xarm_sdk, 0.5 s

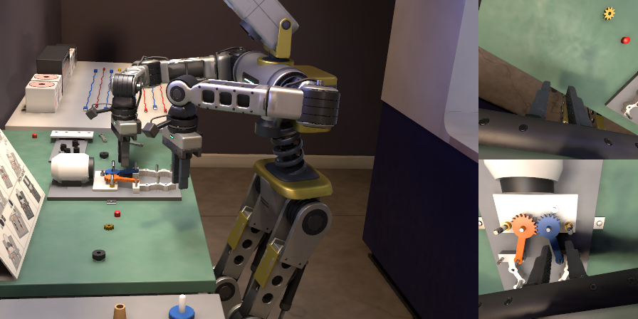R 461 -22 964, 0 0 -100, 3 -100 0, 23. L 400 320 1032, 0 0 -100, 14 -99 0, 26. Base. Camera 776 1571 1547, -36 -87 -33, -93 36 7
right.set_servo_cartesian([460.9, -21.7, 963.6, 179.8, 0.0, 1.4])
right.set_gripper_position(177)
left.set_servo_cartesian([400.0, 320.1, 1031.9, 179.9, 0.1, 7.9])
left.set_gripper_position(202)
base.move(0.0, 0.0, 0.0)

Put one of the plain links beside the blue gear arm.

right.set_servo_cartesian([458.5, -129.3, 987.6, 179.9, -0.2, -23.3])
left.set_servo_cartesian([400.1, 319.6, 1032.1, 179.9, 0.1, 7.9])
